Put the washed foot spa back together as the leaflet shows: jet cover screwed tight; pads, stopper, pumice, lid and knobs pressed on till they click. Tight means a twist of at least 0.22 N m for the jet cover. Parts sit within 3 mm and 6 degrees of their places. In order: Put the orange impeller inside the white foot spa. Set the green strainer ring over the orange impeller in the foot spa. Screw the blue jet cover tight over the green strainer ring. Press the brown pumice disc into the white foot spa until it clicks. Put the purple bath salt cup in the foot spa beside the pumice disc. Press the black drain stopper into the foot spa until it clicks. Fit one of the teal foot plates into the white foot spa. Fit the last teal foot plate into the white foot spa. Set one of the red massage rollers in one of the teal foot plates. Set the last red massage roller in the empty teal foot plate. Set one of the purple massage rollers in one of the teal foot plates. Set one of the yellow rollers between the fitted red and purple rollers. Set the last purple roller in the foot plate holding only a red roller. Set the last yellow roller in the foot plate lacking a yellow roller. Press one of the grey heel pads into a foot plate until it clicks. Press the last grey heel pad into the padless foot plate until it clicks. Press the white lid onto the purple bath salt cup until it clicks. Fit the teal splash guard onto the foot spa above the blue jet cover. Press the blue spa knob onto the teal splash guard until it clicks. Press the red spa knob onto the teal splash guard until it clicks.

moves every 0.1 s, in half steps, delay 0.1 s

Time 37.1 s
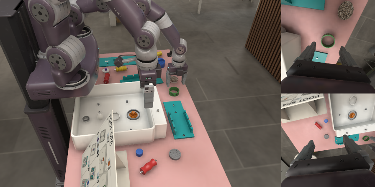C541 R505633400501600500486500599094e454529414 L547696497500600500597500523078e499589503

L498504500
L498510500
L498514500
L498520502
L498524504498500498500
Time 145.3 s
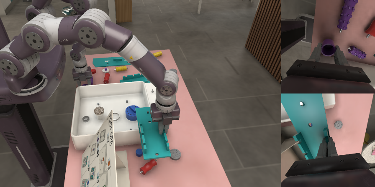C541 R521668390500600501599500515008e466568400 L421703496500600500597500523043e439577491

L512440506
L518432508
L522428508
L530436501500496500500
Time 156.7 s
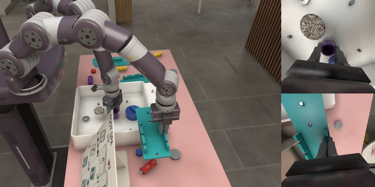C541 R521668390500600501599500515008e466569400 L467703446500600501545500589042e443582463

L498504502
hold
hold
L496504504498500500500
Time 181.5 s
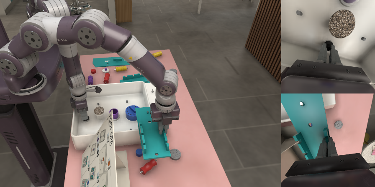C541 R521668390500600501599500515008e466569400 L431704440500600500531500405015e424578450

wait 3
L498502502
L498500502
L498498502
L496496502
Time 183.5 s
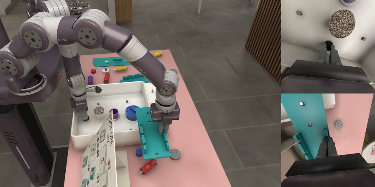C541 R521668390500600501599500515008e466569400 L431704440500600500531500405015e424578451

L498498502500500500515
hold
hold
hold
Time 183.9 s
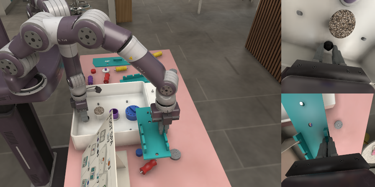C541 R521668390500600501599500515008e466569400 L431704440500600500531500405030e424577451

hold
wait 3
L498492502
L498484502
L498472502
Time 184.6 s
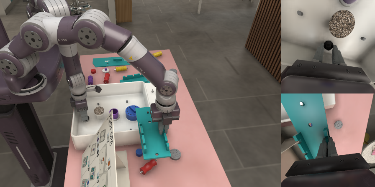C541 R521668390500600501599500515008e466569400 L431702441500600500531500405030e424576451

R496496504 L500462504500498500500
L508452510500494500500
R496496506 L518446516500492500500
R498496506 L529442527500486500500
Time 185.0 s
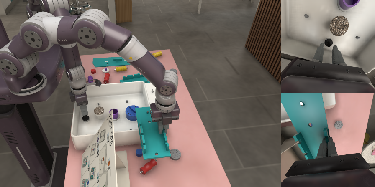C541 R521668391500600501599500515008e466568400 L434692442500600499534499406030e423567456

R500496506 L537442535502480500500
R498496506 L539450539502476500500
R496496506 L535464541500474500500
R496496506 L529476541500470500500
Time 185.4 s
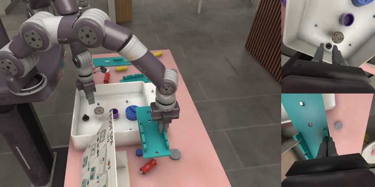C541 R521668392500600501599500515008e466568401 L442681450500600499550499414030e426557465

R498498506 L523488540502468500500
R498498506 L519494538502466500500
R498498506 L517496538502466500500
R498496506 L517498538500466498500
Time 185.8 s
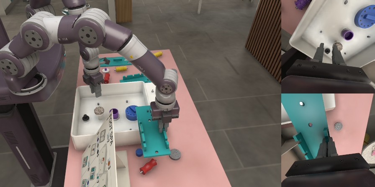C541 R521668393500600501599500515008e466569401 L447680459500600500571500429030e430556472

R498496506 L517500538500466498500
R496496508500496500500 L517498540502466500500
R494496512500494500500 L517496542502466500500
R492494518500490500500 L515496542500466500500
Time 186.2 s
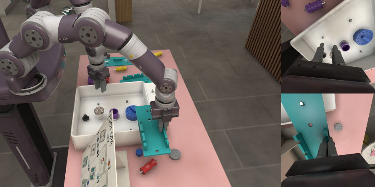C541 R521668394500600501599500517008e466568402 L451679467500600500587500450030e433555478

R490494524500486500500 L513496542500464500500
R485496528500482500500 L515498542500466498500
R483496530500478502500 L517498540502466498500
R483496532500476502500 L515498538502466500500
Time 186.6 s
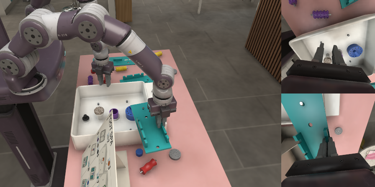C541 R518668400500600500595500531008e465566405 L455679476500600500597500475030e436555484

R483496532500476500500 L515498538500466500500
R481498534500476500500 L515496538500466500500
R483498538500476500500 L517494538502466500500
R483498536500476502500 L517496538502466498500
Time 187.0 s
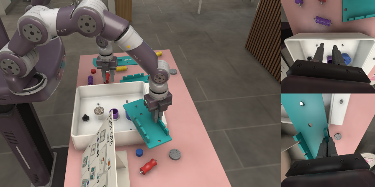C541 R516668406500600500589500546008e464564408 L459679484500600500600500499030e438555489

R483496534500476502500 L517498540500466498500
R481496534502476500500 L517498538500466500500
R481498532502476500500 L515496534500468500500
R488498520500486502500 L508496522502482500500
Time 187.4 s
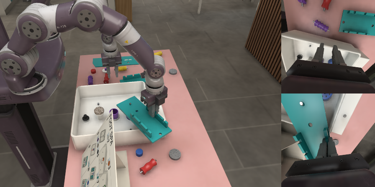C541 R512668414500600501577499564008e462562413 L464678493500600500596500528030e440555497

hold
R496496500500500500500
R496496498
hold
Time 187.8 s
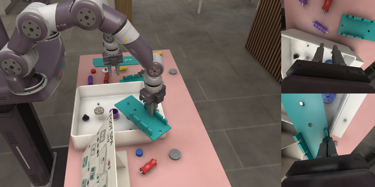C541 R511668415500600501575500566008e462561414 L464678494500600501595500530030e440555497

hold
hold
R500498500
hold
hold
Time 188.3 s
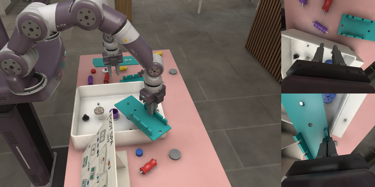C541 R511668415500600500576500566008e462562414 L464678494500600501595500530030e440555497

hold
R492498516500488500500 L506498518498484500500
R485498530500478500500 L515498534500470500500
R483500536498476500500 L521498538500466498500
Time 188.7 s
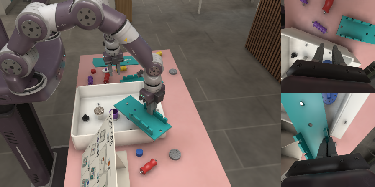C541 R511668417500600501571500570008e462562414 L465678496500600500593500538030e441555498

R481500536500476500500 L521498534500466498500
R479498532500476500500 L519498530500466500500
R476500523500476502500 L519500526500466500500
R472502519500474502500 L521502526502466500500
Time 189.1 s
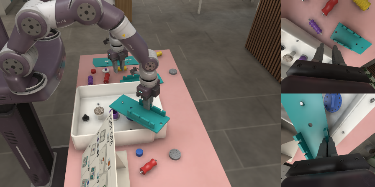C541 R506669425500600500555500584008e460560419 L471678504500600500577500563030e443557505

R468502517502474500500 L521504526502466500500
R464502511502476500500 L521506526500466498500
R458500507500476502500 L519506528500466498500
R456502507500476502500 L521504528500464500500
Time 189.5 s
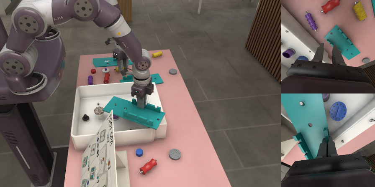C541 R499670428500600501537499593008e456557421 L476680511500600500558500582030e445560509

R456504509500476500500 L521502526500466500500
R460504509500476500500 L519502526502466500500
R460504507500476502500 L519502528502466498500
R458504507500476502500 L521502528500466498500
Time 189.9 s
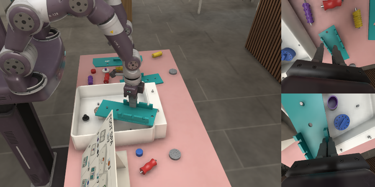C541 R490672429500600501519499598008e453555422 L481681517500600500534500594030e447562513

R456504507500476500500 L521504526500466500500
R458504507500474500500 L519504526500466500500
R458506507500474502500 L519504526500466498500
R460506505502478500500 L519504526502466498500
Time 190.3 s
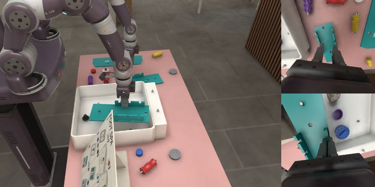C541 R481673431500600501499499600008e450553424 L486682523500600500508500600030e449566517

R458508503502482500500 L517504526502466500500
R460510501500486502500 L519504526500468500500
R462512499500488502500 L519506524500470498500
R466512497500492500500 L518514522500474498500
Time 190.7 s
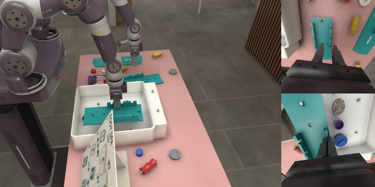C541 R472676432500600502486498599008e448553424 L491684529500600500482500598030e451569520

R468514495 L512522518500478500500
R474512493 L504532510500486500500
R478510494 L500540504502494498500
R482510494498500500500 L500542500
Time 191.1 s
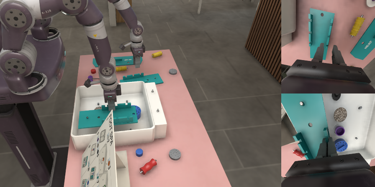C541 R467679431500600502485498599008e448555425 L493691532499600500471500596030e454576522

R484508494 L498538498
R488504496 L498526500
R492502498 L498514500
L498506500
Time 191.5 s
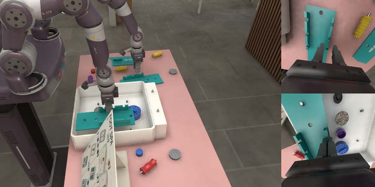C541 R464681430500600501485498599008e448556425 L493698532500600501471499596030e455582522

hold
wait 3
R496498498
L498498498
R498498498
